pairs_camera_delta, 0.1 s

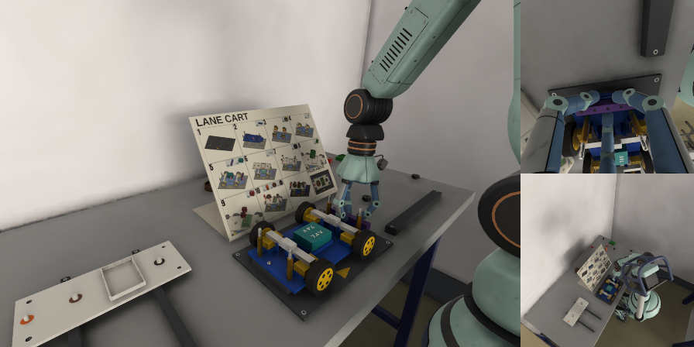R 221 98 619, -4 96 28, 3 28 -96, 27, tips 0 -22 145, 17 7 144, -22 13 146. Base. Camera 360, 0 -93 -37

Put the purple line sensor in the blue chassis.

position x=+0 y=-3 z=-1 grip=+3 thumb thumb_x=+0 thumb_y=-2 thumb_z=+1 index index_x=+4 index_y=+4 index_z=+2 middle middle_x=+1 middle_y=-1 middle_z=+0 | base forward=+0 left=+0 turn_left=+0.0
